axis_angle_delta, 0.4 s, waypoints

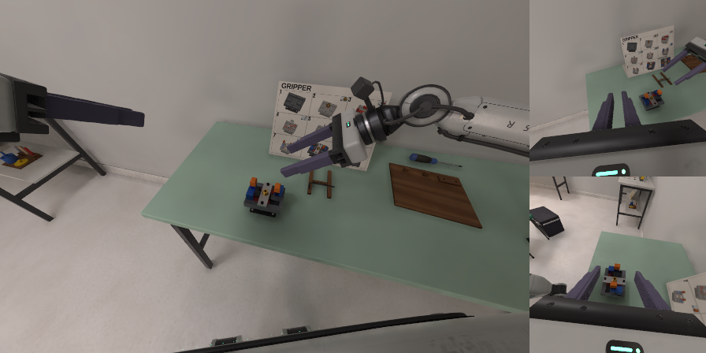R 473 -111 232, 28 73 -63, 93 -36 0, 80. L 455 191 377, 69 -43 -58, -53 -85 0, 19. Base. Head -7 48. Camera 149 -9 532, 67 -8 -74, -11 -99 0

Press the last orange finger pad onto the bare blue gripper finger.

done
